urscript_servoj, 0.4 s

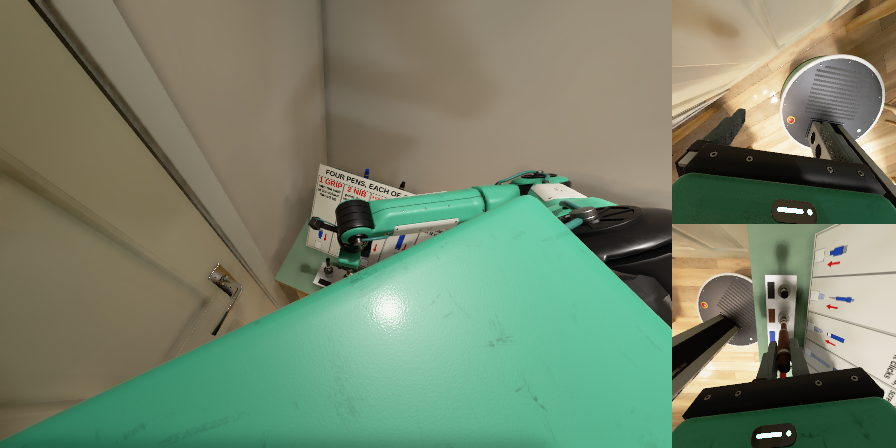R joints 30 47 -71 126 -138 90 -160, 347 -185 991, 0 -1 -100, 79 -61 1, 17. L joints -36 24 -19 95 8 -53 25, 130 289 706, 0 0 -100, 0 -100 0, 110. Torso joints 901. Base. Head -26 60. Camera 112 -29 1675, 45 -22 -87, -43 -90 0
servoj([0.5240, 0.8261, -1.2419, 2.2033, -2.4014, 1.5655, -2.7966]) # right
rq_move(215) # right
servoj([-0.6255, 0.4185, -0.3400, 1.6524, 0.1435, -0.9252, 0.4345]) # left
rq_move(0) # left
set_torso([0.901])
set_base([0.000, 0.000, 0.0000])
set_head([-0.4499, 1.0500])

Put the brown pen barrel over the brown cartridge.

servoj([0.5171, 0.8216, -1.2497, 2.1856, -2.4143, 1.5495, -2.8013]) # right
rq_move(254) # right
set_base([0.000, 0.000, 0.0001])
